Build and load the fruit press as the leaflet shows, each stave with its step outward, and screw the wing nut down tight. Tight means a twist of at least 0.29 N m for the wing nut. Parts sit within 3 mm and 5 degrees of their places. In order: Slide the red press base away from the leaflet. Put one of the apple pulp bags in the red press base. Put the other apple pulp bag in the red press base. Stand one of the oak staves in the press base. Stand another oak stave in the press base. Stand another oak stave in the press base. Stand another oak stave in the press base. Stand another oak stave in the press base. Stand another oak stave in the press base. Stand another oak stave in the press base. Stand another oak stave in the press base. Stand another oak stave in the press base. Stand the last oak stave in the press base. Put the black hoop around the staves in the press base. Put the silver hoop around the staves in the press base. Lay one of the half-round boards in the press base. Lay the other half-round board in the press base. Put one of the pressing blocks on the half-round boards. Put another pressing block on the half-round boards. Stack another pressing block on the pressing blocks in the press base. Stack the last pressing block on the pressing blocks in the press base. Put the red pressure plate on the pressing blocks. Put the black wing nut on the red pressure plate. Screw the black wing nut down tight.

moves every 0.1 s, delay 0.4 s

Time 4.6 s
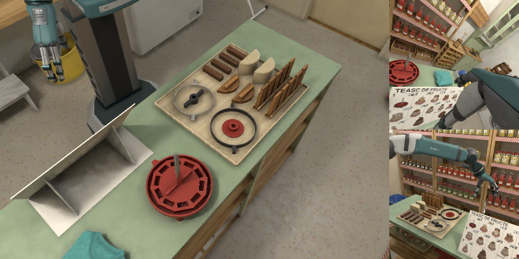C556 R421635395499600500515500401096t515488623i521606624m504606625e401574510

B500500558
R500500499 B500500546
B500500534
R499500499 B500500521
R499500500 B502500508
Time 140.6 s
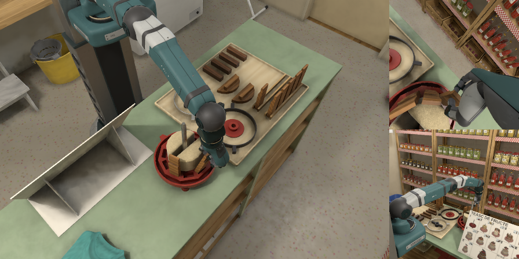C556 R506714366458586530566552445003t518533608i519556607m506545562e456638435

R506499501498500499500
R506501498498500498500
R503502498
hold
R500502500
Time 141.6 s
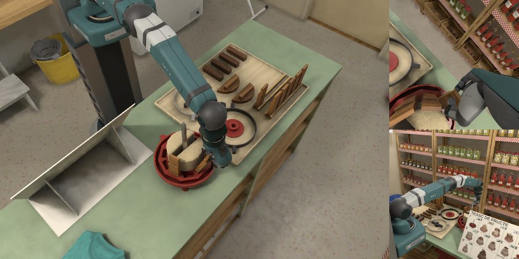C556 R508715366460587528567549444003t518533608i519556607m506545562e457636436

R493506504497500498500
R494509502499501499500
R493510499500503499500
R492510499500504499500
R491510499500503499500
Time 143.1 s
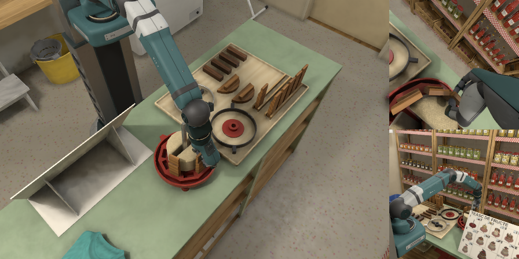C556 R501719368467591524565541436003t518533608i519557607m506545562e453622437

hold
Rt501508495i500497499
Rt500504498i500498500
Rt500499500i500501500
Rt500497500i500503500
Rt500495501i499505500
Rt500493499i499508500m500500502
Ri499507500m500500507
Rt500500498
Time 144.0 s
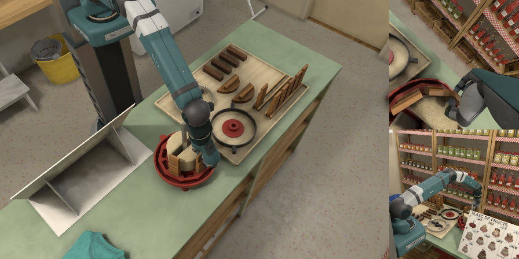C556 R501719368467591524565541436006t517531608i519558607m506545562e453621438

Rm500500506
R499495499m500499505
R499488499m500499504
R499476500501499501500
R501467502501496501500
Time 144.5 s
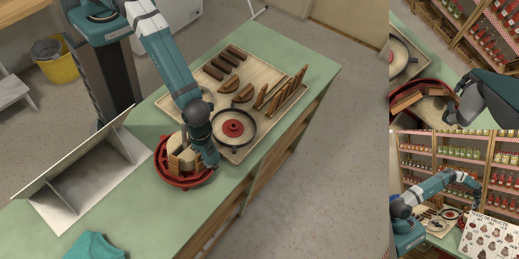C556 R501719368467591525565541436015t517526606i517566607m506545570e453622437

R509466511500487503500m500500501
R518472522500477505500
R525480529501469506500
R527487531501466507500
R526494531501465507500
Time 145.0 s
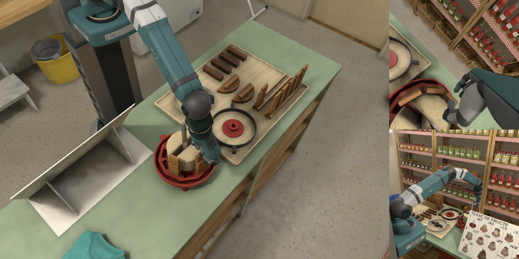C556 R502707369463590522569542442013t517527606i517567608m506543574e452615440

R524497532501465506500t500499500i500501500
R524498533501465506500
R525499534501465505500t500498500i500502500
R524499533501465505500i500501500
R522499531501465505500i500502500
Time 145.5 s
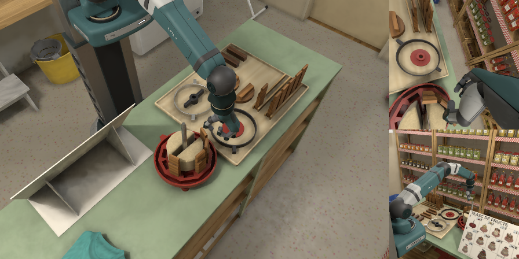C556 R514701384448585495585552489014t518527606i517567608m506543574e460613448

R521499531501465505500
R521500532501465504500t499498500
R522500534502464504500
R524500535502464504500t499498500i499502500
R524499533502465504500
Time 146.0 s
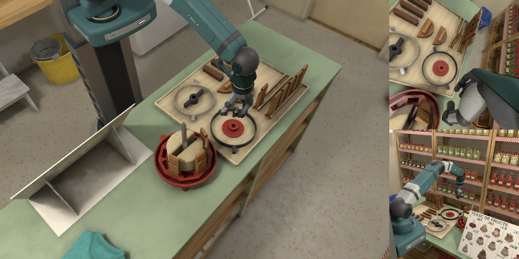C556 R526700399453581464570558541017t518525606i517569608m506543574e467612456

R523498530503465504500t500498500i500502500
R522498529503465504500i500501500
R522499530503465504500i500501500
R521500530503465503500t500499500
R521501529504465503500
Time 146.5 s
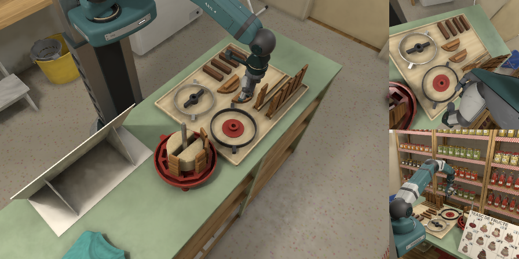C556 R539699415478580444527560575021t517522606i517572608m506543574e474612465

R521501529504465503500
R522501529505465503500
R522506530505465503500
R522511531505465503500
R518520526504472502500
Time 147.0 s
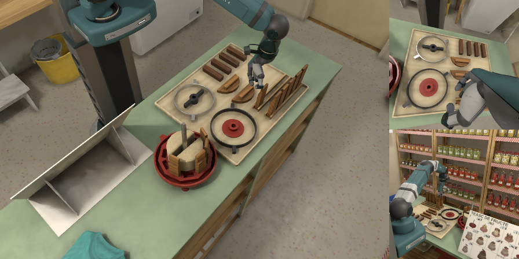C556 R551700431509583445473555579023t517521606i517573608m506543574e480616473

R512528517503481501500
R505529507502490501500
R501524500
R499514498
hold
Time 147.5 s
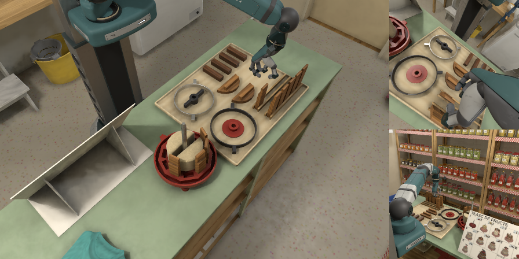C556 R562707445530588463434548558023t517521606i517573608m506543574e486627478

hold
hold
R500507500
R501516500
R502524500
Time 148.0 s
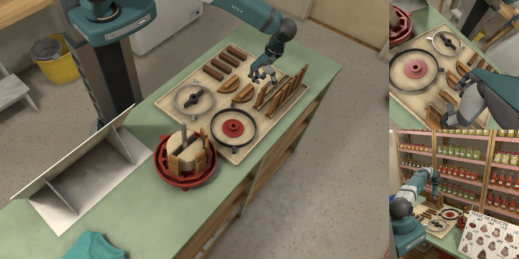C556 R562714445531588464432547556023t517521606i517573608m506543574e487631478

R502527499t500504500i500496500
R502522499t500502500i500498499m500500499
R502514499t500504500i500497500m500501500
R501506499t500501500i500499500m500500499
Rt500502500i500499500m500500501
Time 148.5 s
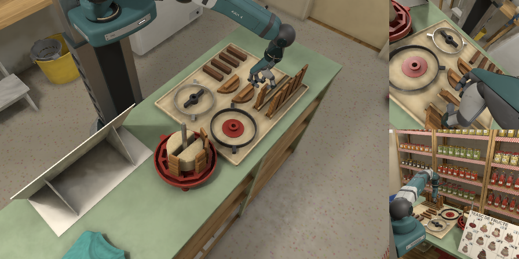C556 R563723445531588464432547556021t517521606i517572608m506543574e488637477

Rt500500499i500498500m500499500
Rt501503500i501497500
Rt500501500i500498500
Rt500502500i500498500
Rt500501500m500501500
Rt501503500i501496500
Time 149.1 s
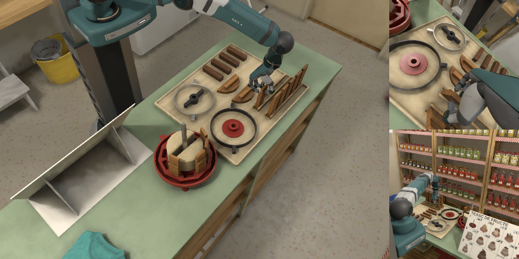C556 R563726445531588464432547556016t517525606i517568607m506543574e488641477

Rt501504500i501495500
Ri500495500
Rt500499500i499500500
Rt500501499i500498499m500500499
Rt500504498i501496498m500500497
hold
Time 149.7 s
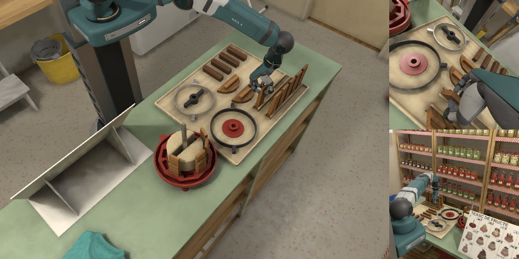C556 R563726445531588464432547556010t518529606i518563608m506544574e488641477

Rt500505499i501494498m500500497
Rm500500497
Rm500500497
Rm500500497
R500500499m500500497
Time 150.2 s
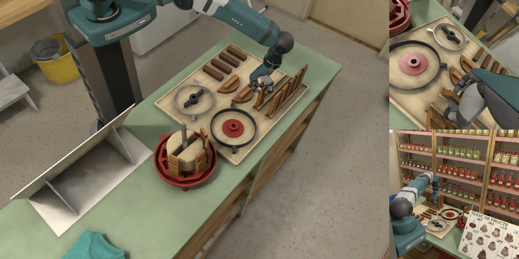C556 R563726445531588464432547556009t517530606i518563608m506544571e488641477

R496499495500502499500
R492499491t501505498m500500497
R491497494499501497500
R492495500499499496500
R492492504499498497500m500501498
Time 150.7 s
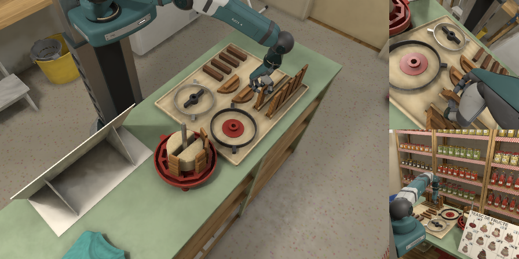C556 R563726444531588464432547557009t517530607i518563608m506544566e488640477

R493491504500497499500
R497489502501498502500
R500486501501499504500
R501481501501500503500t500506497i501495498
R500477500500501501500
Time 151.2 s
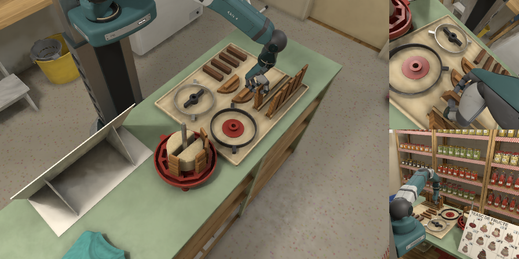C556 R559723444535586464433550555009t518530607i518562608m506545563e485627477

R496471494499507499500
R491470487497515499500
R486474477496525498500
R483482470495532497500
R483489466495535496500
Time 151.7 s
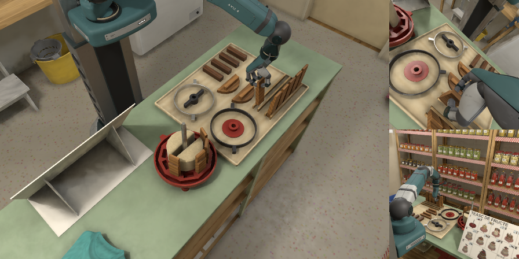C556 R558713443532588463434548557008t518531607i518561607m506545562e484624477

R484493466495535496500
R485495467496535496500
R485496468496535496500
R485497468496535496500
R485497467497535495500
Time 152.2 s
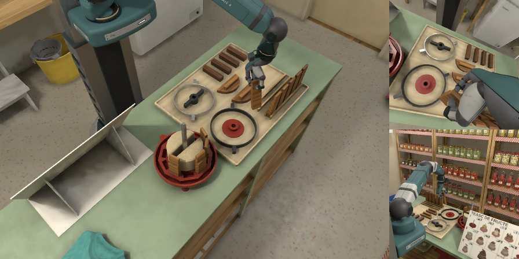C556 R549704428511583445474556579008t519531607i518561608m506545563e479616471

R485497465497535495500
R484496465497536495500
R484497465498536494500
R484497465498535494500
R485497465498534494500
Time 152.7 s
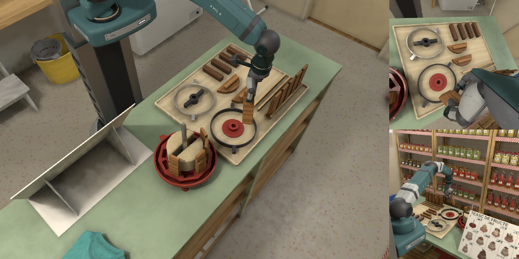C556 R541702411481580443529561574008t519531607i518561608m506545563e474616463

R485496465499535494500
R484494465499535493500
R482494465499535493500
R482495465499535493500
R482497465500534493500
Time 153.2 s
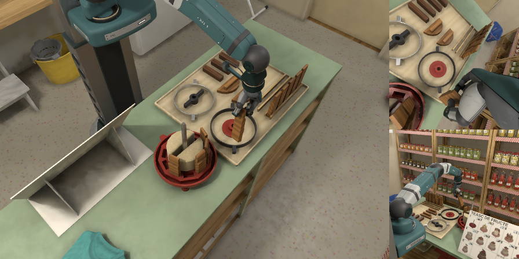C556 R532701393457581461572557539008t519531607i518561608m506545563e469618454

R483497464500534492500t499505497
R482496463500535492500
R481497463501535492500
R479498464501534492500
R476500467502534492500
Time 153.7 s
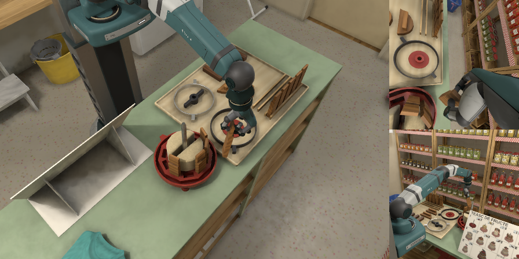C556 R523699376452587490588546487008t519531607i518561608m506545563e463622445

R472501470502535493500
R470501472504535493500
R468501472505535494500
R467505476506534496500
R466512482508531497500
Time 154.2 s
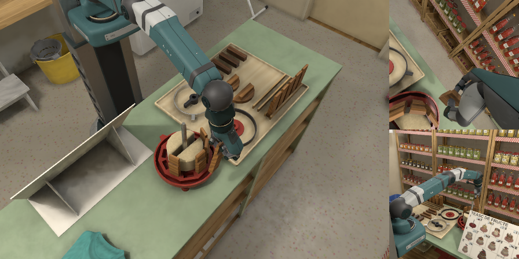C556 R512699360468593519569537438008t518531607i518561608m506545563e455627437

R474519494508523500500
R484524504508514502500
R493523510507506503500
R498517511505501503500
R500509507
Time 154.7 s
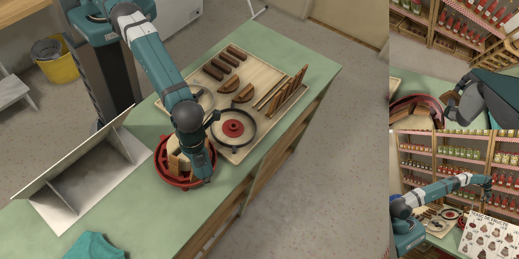C556 R497703351491590542529543414008t518531607i518561608m506546563e448634431

hold
hold
R499504503501500501500
R498508507503500502500
R497510509503499502500
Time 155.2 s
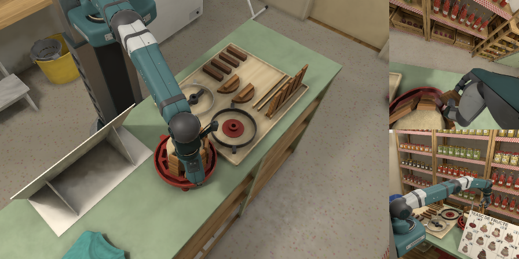C556 R495710355490587549523550416008t518531607i518561608m506546563e448638430

R497510509503499502500
R498510507
R500509504
hold
R500502500
hold
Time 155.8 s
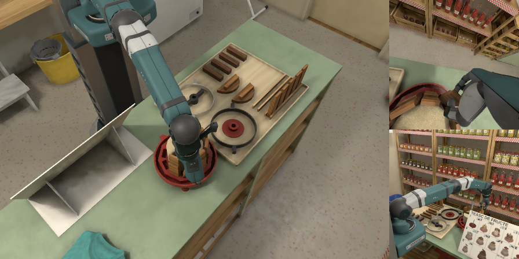C556 R494714359488584553522554419008t518531607i518561608m506546563e449638430

hold
R503500500499500499500
R505499499498501499500
R505500497497501498500
R503501495497500498500
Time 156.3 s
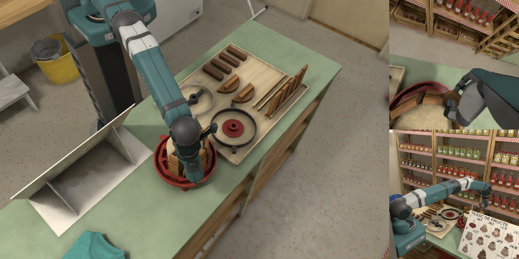C556 R494716359488584553522554419008t518531607i518561607m506546562e449638430

R502501496
hold
R500501499
R499501500t500505498i501496499
R498501502499500499500t500505498
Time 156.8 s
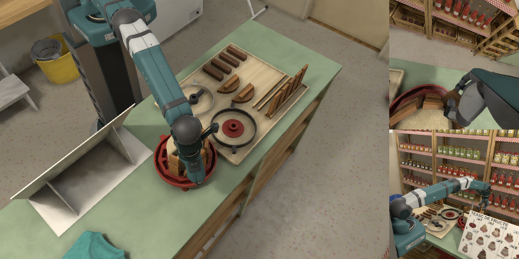C556 R496716358490586550523551417008t518531607i518561607m506546562e449637431

R497501505i500497499
R496501507497500498500
R496503508495500497500
R495506507496500497500
R495509506497500498500i500498500
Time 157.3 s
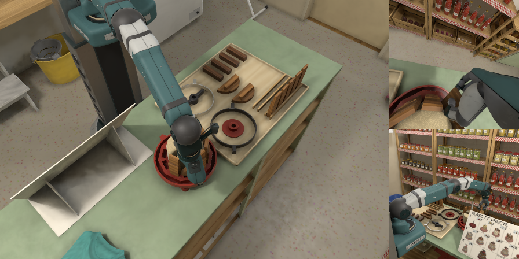C556 R496716358490587549523550416005t518532607i519558607m506546562e449634431

R494512506497501499500
R492513507497501498500
R492513508497500498500
R493514508497500498500
R493516507497500499500
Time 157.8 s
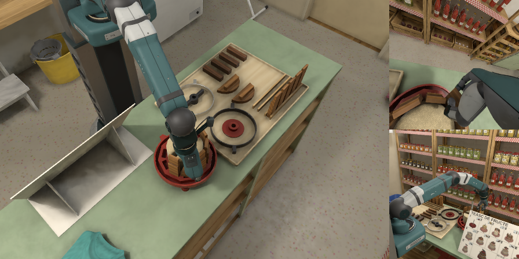C556 R495717360494591542525542413004t519532607i519557604m506545562e447622434

R492517507498500499500
hold
hold
hold
R496511504
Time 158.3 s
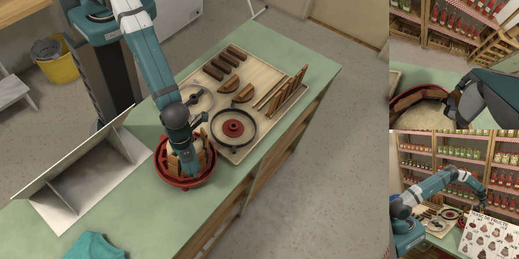C556 R493717362499594534527533409004t520532607i520555600m506545562e445615436

R497506503
R499505499506500503500
R502504494509500505500
R504504491511500506500
R505503491512499506500
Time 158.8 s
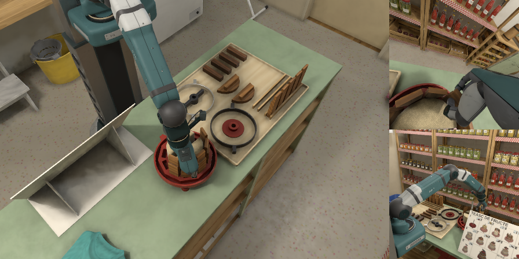C556 R492717362499594533527532409004t519531608i520554600m506545562e445614437

R504497493510499505500
R503492495507500504500
R502488495505500503500
R501488497504500502500
R500492498t499504497i500498500
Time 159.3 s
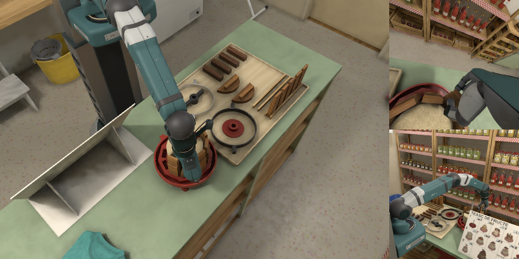C556 R494716359491587548524549416004t519532608i519555604m506545563e448631431

hold
hold
hold
R503503504500495500500
R505505508499491500500
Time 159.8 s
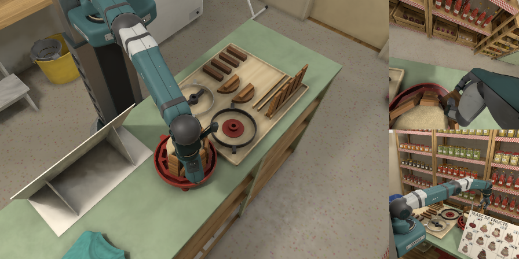C556 R494712357488584553522554419004t519532607i519556606m506545563e448641430

R506507508499491500500
R504507506499493500500
R501507503i500498499
R498505500
R495503498
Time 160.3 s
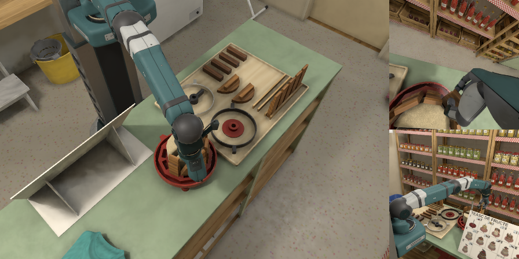C556 R496714359483585551529553421004t519532608i519556606m506545563e450638431

R493501497500501500500
R493498497
R495495498
R501493500500498500500
R505493502500496500500
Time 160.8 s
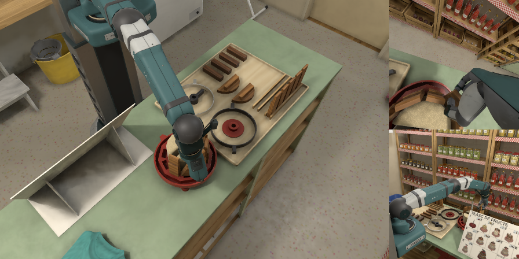C556 R495716359482585550531553421004t519532607i519556605m506546562e449637431

R505496502500496500500t499503498i501497499
hold
hold
hold
hold
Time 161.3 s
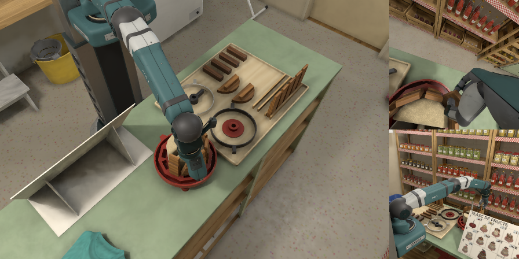C556 R495713359480585549534553422004t519532608i519556605m506546562e449636431

hold
hold
R499503500500502500500
R498506500501503500500
R498507500
R498507500500501500500
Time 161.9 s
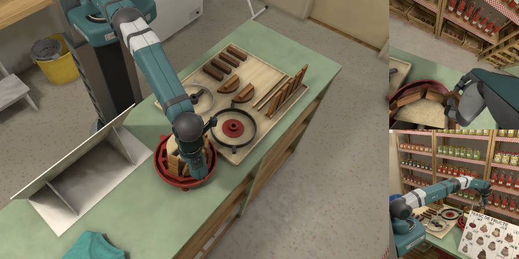C556 R495713359480585549534553422004t519532608i519556605m506546562e449636431

R499504500
hold
hold
R503501499
R506500498
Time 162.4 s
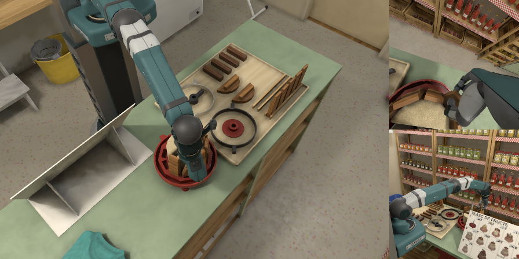C556 R494715359481585549532553421004t519532608i520556605m506546562e449637431

R506500497
R504500497499500499500
R501500498
R500500499
R500502500
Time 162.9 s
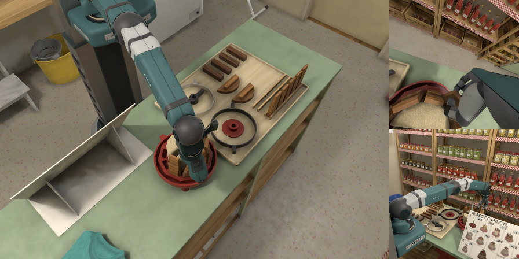C556 R496716359481585550532553422004t519532608i520556605m506546562e450642430

R499502500499500500500
R499501502498500499500
R498501504497500498500
R498501505496500497500
R497501506495500497500
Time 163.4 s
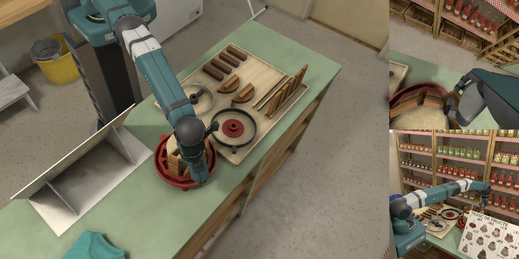C556 R496716358482585549532552421004t519532608i519556605m506546562e450641430

hold
hold
hold
R500500500
hold
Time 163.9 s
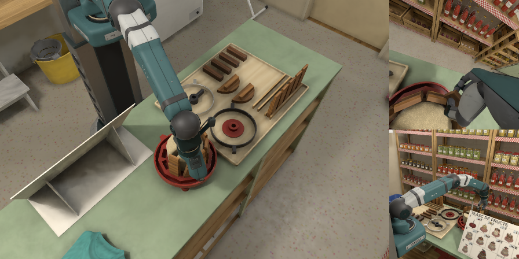C556 R495717360485589543534546418004t519532608i519556605m506545562e449627433

R498504501499500499500
R496507502499501499500
R494508504498501499500
R493508505497501498500
R493508505496501498500
R494508504496502498500
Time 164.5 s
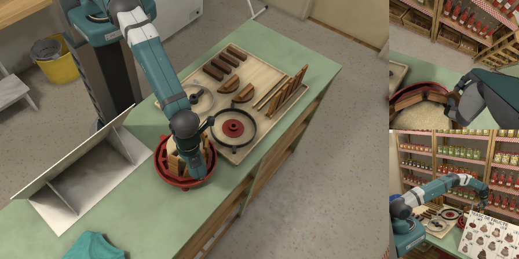C556 R495717360486590542534544417004t519532608i520556605m506545562e448626433

R495504503497501498500
R495504503497501498500
R497503502
hold
hold
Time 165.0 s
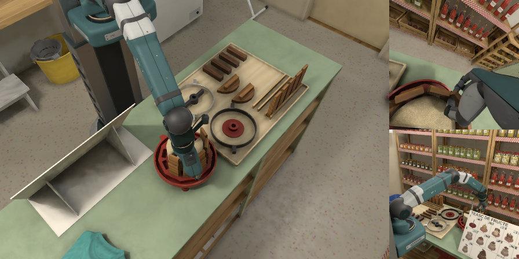C556 R492720362490592537534538414004t518532608i520556604m506545562e446619435

R498502501
R498501501t500503498i500499500
Rt500501499
Rt500499500i500501500
Rt500496501i500503500
Rt500494501i500505501
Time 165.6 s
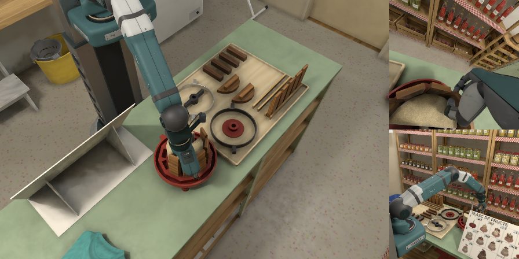C556 R492720363492593535534535413004t518532608i520556604m506545562e446617435

Rt499494500i498509503m500499505
Rt499495499i498509503m500499506
Rt498497498i498505502m500500507
R500498500t499499499m500500506
R500490500t500502500m500500505
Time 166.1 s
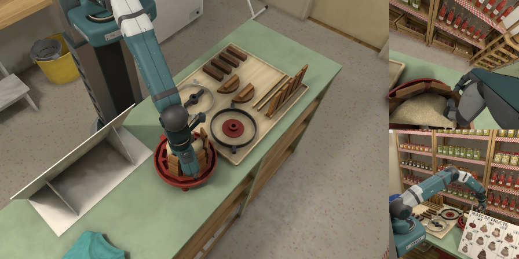C556 R491721363492593535534536413009t519529608i520560604m506545562e446617435

R500481500m500499504
R501471500500498501500t500502500
R504465501500494502500
R515466507499484504500
R526471514499475506500
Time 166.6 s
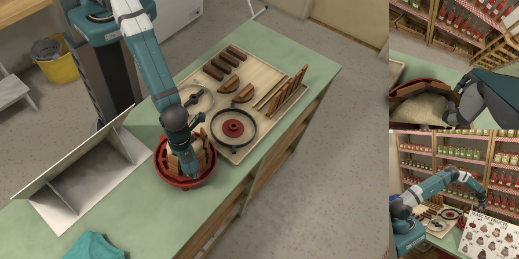C556 R491718363492593535534536413015t517526607i517566607m506544573e445615436

R531481521499468507500
R531489523498466507500
R531495525498465507500
R532496527498465507500i500501501
R532498528498465507500
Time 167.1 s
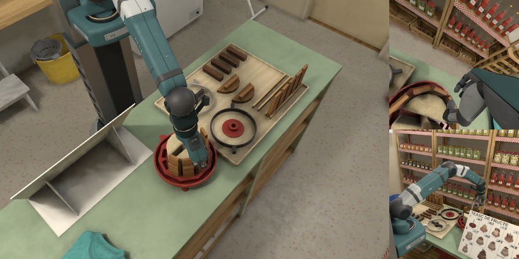C556 R498703366477593530553537424013t517527606i517566607m506543574e449610441

R530499527498465506500t500498500i500501500
R528500527498465506500i500501500
R527500527498465506500t500497500i500502500
R526498527498465506500
R526497526498465505500t500498500i500502500
